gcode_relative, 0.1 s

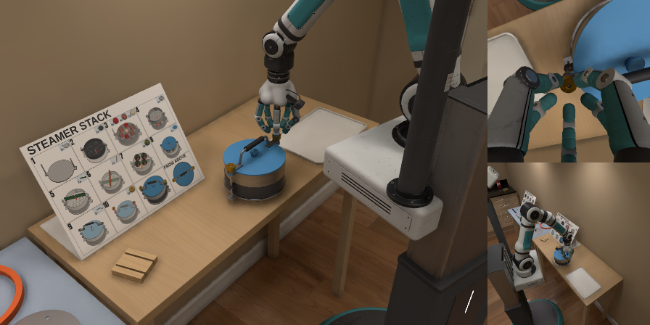R 438 142 1023, 0 1 -100, 83 55 0, 34, tips 0 -25 146, 24 -8 147, 15 20 146, -15 21 146, -24 -7 147. Base. Camera -522 874 1763, 68 -44 -58, -55 -83 -2

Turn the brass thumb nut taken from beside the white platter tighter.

G4 P0
